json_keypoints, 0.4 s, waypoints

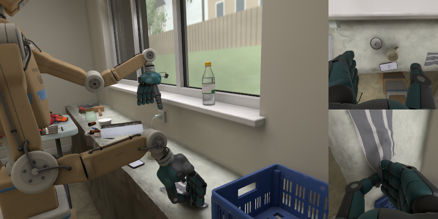R 521 -404 63, 49 -8 -87, 86 -12 49, 0, tips 0 -19 180, 43 3 183, 14 3 183, -14 3 183, -43 3 183. L 659 156 304, -1 0 -100, 0 -100 0, 156, tips 0 97 180, 43 -93 183, 14 -93 183, -14 -93 183, -43 -93 183. Camera 101 -1009 547, 47 86 -22, 87 -49 -6
{"right": {"points": [462.4, -395.1, 167.5, 512.3, -403.2, 58.3, 529.5, -405.6, 68.1], "thumb": [0.0, -18.6, 179.7], "index": [42.7, 3.3, 183.4], "middle": [14.2, 3.4, 183.4], "ring": [-14.2, 3.4, 183.4], "little": [-42.7, 3.3, 183.4]}, "left": {"points": [659.3, 155.4, 424.2, 658.8, 67.4, 304.0, 658.6, 243.8, 304.4], "thumb": [0.0, 96.6, 180.2], "index": [42.7, -93.4, 183.4], "middle": [14.2, -93.4, 183.4], "ring": [-14.2, -93.4, 183.4], "little": [-42.7, -93.4, 183.4]}}

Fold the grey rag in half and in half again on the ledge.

{"right": {"points": [439.3, -417.8, 142.3, 490.0, -425.6, 33.3, 507.2, -428.1, 43.3], "thumb": [0.0, -12.1, 177.3], "index": [42.7, 0.6, 182.3], "middle": [14.2, 0.6, 182.4], "ring": [-14.2, 0.6, 182.3], "little": [-42.7, 0.6, 182.3]}, "left": {"points": [659.5, 155.4, 423.9, 658.9, 67.5, 303.7, 658.7, 243.9, 304.2]}}
